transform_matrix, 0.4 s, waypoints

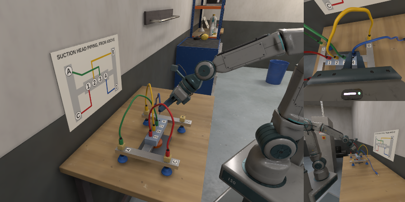R 335 -342 145, 49 -47 -74, -79 -60 -14, 13. Base. Camera 776 163 525, -54 -71 -46, -80 60 0
matrix: 0.374 -0.788 0.488 0.335 -0.648 -0.599 -0.471 -0.342 0.663 -0.140 -0.735 0.145; gripper: 0.013
base: 0.000 0.000 0.000

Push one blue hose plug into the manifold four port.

matrix: 0.479 -0.760 0.440 0.345 -0.564 -0.650 -0.509 -0.332 0.673 -0.004 -0.740 0.129; gripper: 0.000
